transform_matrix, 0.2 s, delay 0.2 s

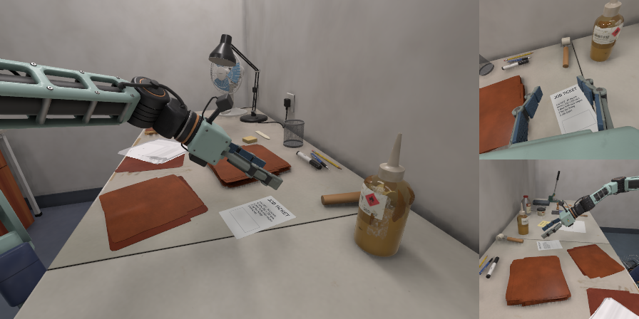R 531 507 99, 52 59 -61, 75 -66 0, 86. Camera 751 92 330, -52 76 -39, 83 55 -5
matrix: 0.406 0.751 0.521 0.531 0.459 -0.661 0.594 0.507 0.790 -0.002 -0.613 0.099; gripper: 0.086

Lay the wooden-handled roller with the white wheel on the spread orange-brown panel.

matrix: 0.430 0.672 0.603 0.611 0.388 -0.740 0.549 0.561 0.815 -0.002 -0.579 0.091; gripper: 0.084
